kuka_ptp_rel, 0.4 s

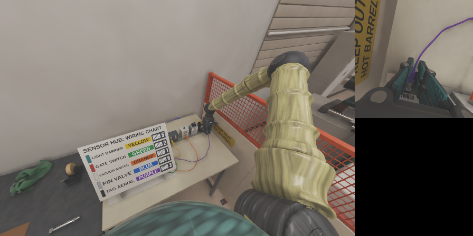R joints 124 49 8 96 -60 -42 15, 655 -560 924, -9 0 -100, 1 100 0, 13. Torso joints 818. Base. Camera 127 -36 1676, 69 -32 -65, -42 -91 0

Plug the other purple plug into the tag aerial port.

PTP_REL {A1 -1.00, A2 -0.34, A3 1.16, A4 -1.46, A5 0.80, A6 -0.76, A7 -0.70}
GRIP(0.0)
SET_torso({t1 -1.0})
